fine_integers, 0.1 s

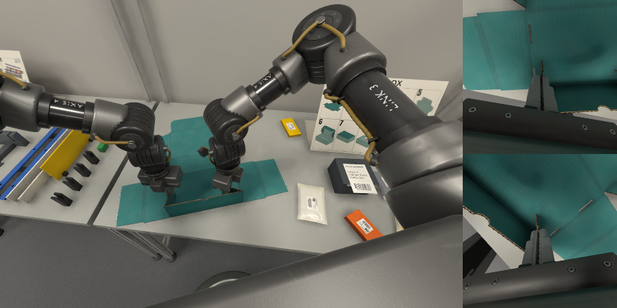R 425 -81 75, 0 1 -100, 83 -56 0, 2. L 456 105 75, -1 0 -100, -32 -95 1, 2. Head -14 52. Camera 122 -18 650, 60 -15 -79, -24 -97 0
42547,-8131,7479,-27724,-14705,-102,204,45628,10461,7493,30945,-5018,-173,197,-2461,9091

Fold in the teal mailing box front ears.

41108,-7343,7365,-25291,-18673,1,120,46017,12008,7277,31409,-527,-11,12,-2473,9088
